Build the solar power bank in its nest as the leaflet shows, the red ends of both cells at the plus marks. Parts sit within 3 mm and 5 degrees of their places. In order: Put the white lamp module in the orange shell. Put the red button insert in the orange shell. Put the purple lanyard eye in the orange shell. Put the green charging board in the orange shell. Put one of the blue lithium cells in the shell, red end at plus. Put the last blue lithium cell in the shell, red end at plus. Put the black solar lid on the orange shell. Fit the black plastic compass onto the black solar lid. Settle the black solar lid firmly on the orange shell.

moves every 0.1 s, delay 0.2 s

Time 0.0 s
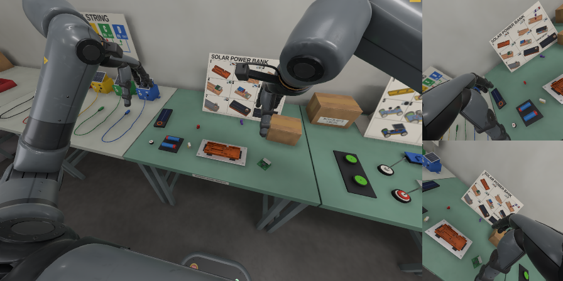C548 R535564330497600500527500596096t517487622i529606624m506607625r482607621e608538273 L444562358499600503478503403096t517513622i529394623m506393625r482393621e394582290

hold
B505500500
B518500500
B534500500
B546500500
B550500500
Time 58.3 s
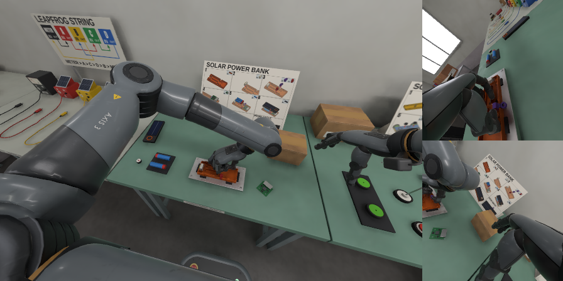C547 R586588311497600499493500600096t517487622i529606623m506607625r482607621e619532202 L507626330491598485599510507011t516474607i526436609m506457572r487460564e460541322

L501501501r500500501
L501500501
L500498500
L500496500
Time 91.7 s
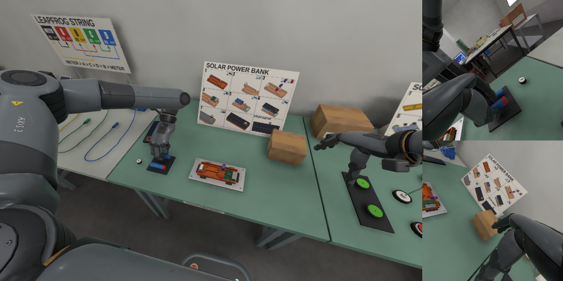C548 R586589311497600499493500600096t517487622i529606623m506607625r482607621e619532202 L444623343496598481526519595012t517468623i525439624m506440625r487458557e411541313

hold
hold
hold
L500499500500498500500
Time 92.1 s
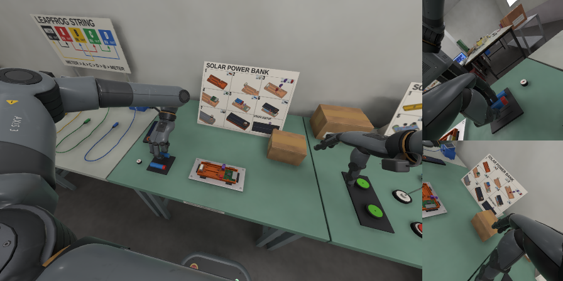C548 R586589311497600499493500600096t517487622i529606623m506607625r482607621e619532202 L444621343497598481526519595012t517468623i525439624m506440625r487458556e410540312

L500498500500496500500
L500496500500494500500
L501494500501491500500e498494498
L503493499501487500500
L505493498500484500500
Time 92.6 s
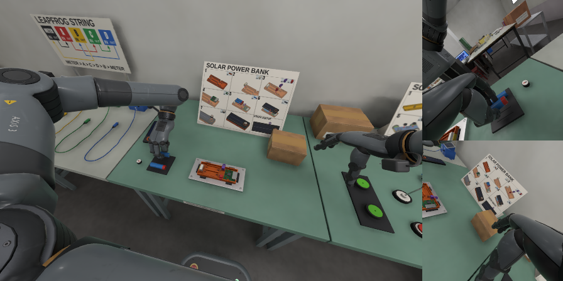C548 R586589311497600499493500600096t517487622i529606623m506607625r482607621e619532202 L444620343497598481521519596012t517468623i525439624m506440625r487458556e410540312

L507495498500482500500
L508497498500482500500
L510498498500482499500
L510499497500482499500
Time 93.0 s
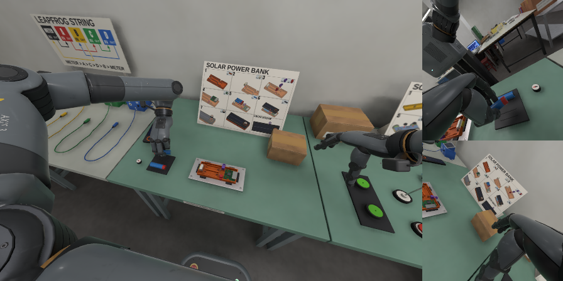C548 R586589311497600499493500600096t517487622i529606623m506607625r482607621e619532202 L446617342501598482499518598012t517468623i525439624m506440625r487458556e407538310

L511500496500483500500t502488496m500508496r500499500e494496495
L511500496500483500500
L511500497500482500500
L510500497500482500500
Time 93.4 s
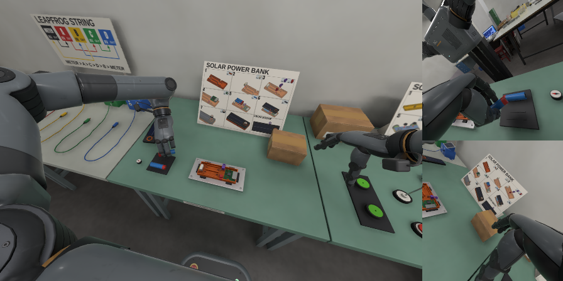C548 R586589311497600499493500600096t517487622i529606623m506607625r482607621e619532202 L451617340506598483473518595012t517468623i525439624m506440625r486458556e405537308

L510499496500483499500
L511499496501483499500
L511500497501482500500
L511500497500482500500e492494491
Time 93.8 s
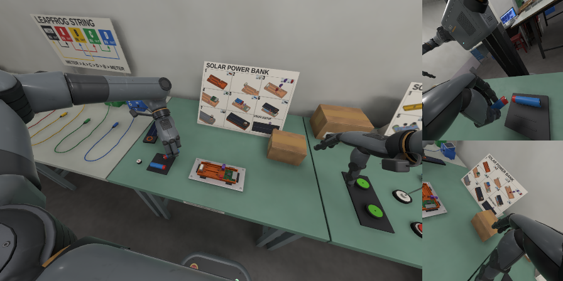C548 R586589311497600499493500600096t517487622i529606623m506607625r482607621e619532202 L457617337510598485449518584012t517468623i525439624m506441624r486457556e401536305

L511499497500483499500
L511499497500483500500
L511500496500482500500
L511500496500482500500
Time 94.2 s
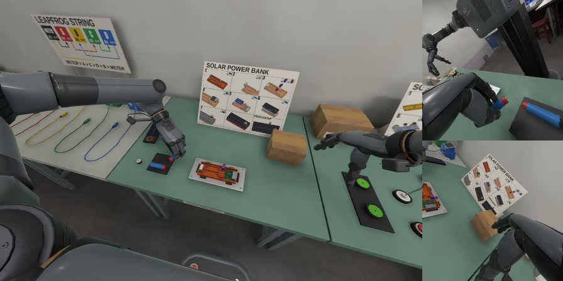C548 R586589311497600499493500600096t517487622i529606623m506607625r482607621e619532202 L463617336514598489429517568012t517468623i525439624m506441624r486457556e397534301

L511499496501483499500
L511499496501483499500
L511500496500482500500
L511500496500482500500e495493491
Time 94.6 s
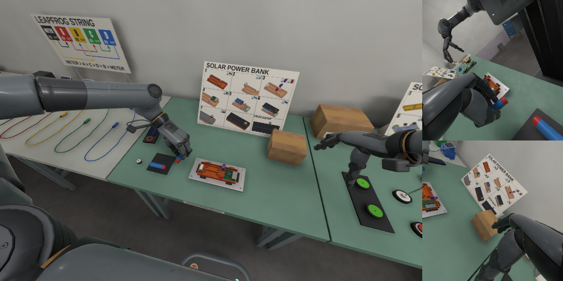C548 R586589311497600499493500600096t517487622i529606623m506607625r482607621e619532202 L469617334516599493413517547012t517468623i525439624m506441624r486457556e393533296

L511500497500483500500
L512500497501483500500
L511501496501482500500t500488497
L511500496500482500500
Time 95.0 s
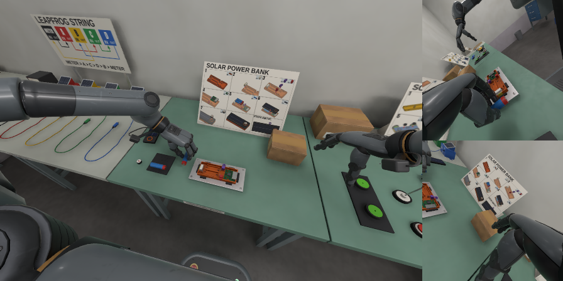C548 R586589311497600499493500600096t517487622i529606623m506607625r482607621e619532202 L474617333517599497405517525012t517468623i525439624m506441624r486457556e391530292

L511500496500483500500
L511500497501483500500
L509499498501485500500e503488498
L507499498500488500500
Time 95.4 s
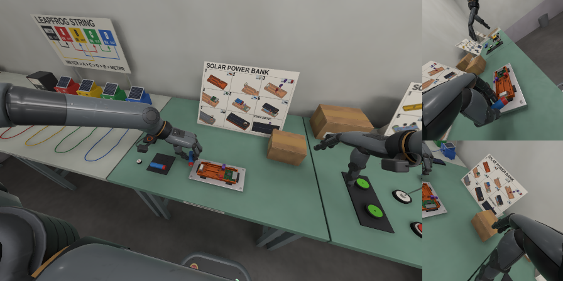C548 R586590311497600499493500600096t517487622i529606623m506607625r482607621e619532202 L480617332516599502401516496012t517469623i525440624m506441624r486457556e389528289

L507500498500489500500e502495499
L507500497500489500500
L508499496500490500500
L508499497500490500500
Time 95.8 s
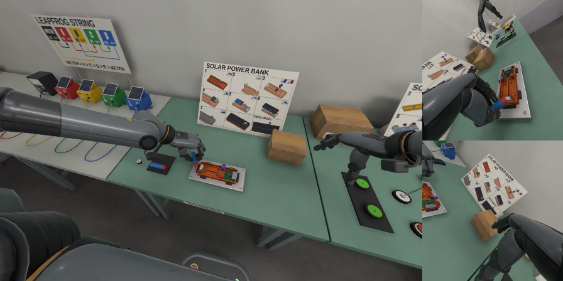C548 R586590311497600499493500600096t517487622i529606623m506607625r482607621e619532202 L484618331515599505404516478012t517468623i525440624m506441624r486457556e390525289

L508500498500487500500
L509500498501484499500
L510500497501483499500
L511499497500482500500
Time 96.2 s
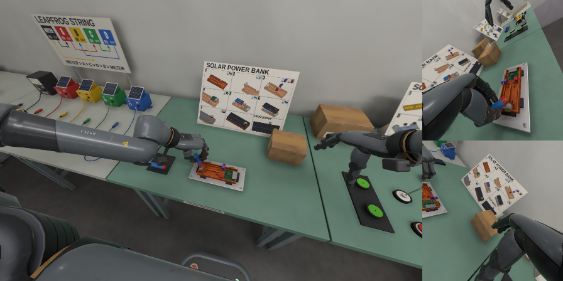C548 R586589311497600499493500600096t517487622i529606623m506607625r482607621e619532202 L488617330513599507409515461012t517468623i525440624m506441624r486457556e387531288

L512499497500482500500
L514499497500482499500e512501517
L513500497500482499500e522484524
L513500497500483500500e530474528
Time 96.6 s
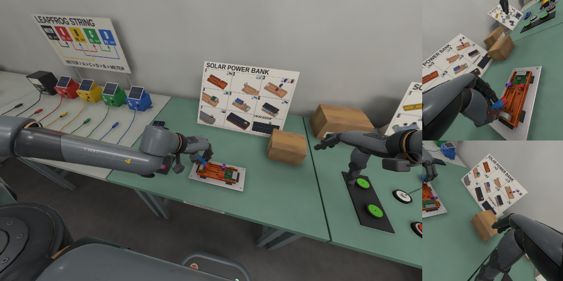C548 R586589311497600499493500600096t517487622i529606623m506607625r482607621e619532202 L494617330511599511423515438012t517468623i525440624m506441624r486457556e387538290

L512501497500483500500e536471528
L510502497500482500500e542471527
L509502498500482501500e546470524
L507503498500482501500e548471519
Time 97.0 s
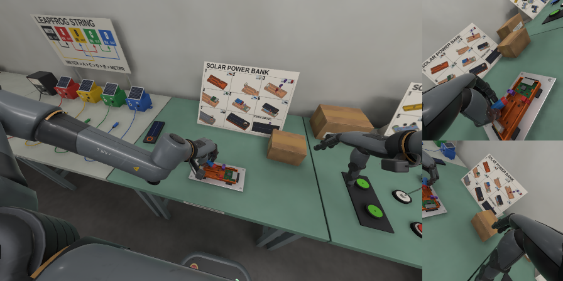C548 R586590311497600499493500600096t517487622i529606623m506607625r482607621e619532202 L500618329508599514441516421012t517468623i525440624m506441624r486457556e399530301

L504503499500483501500e542478514
L503502499500486500500
L502503499500491500500
L501504499500494500500
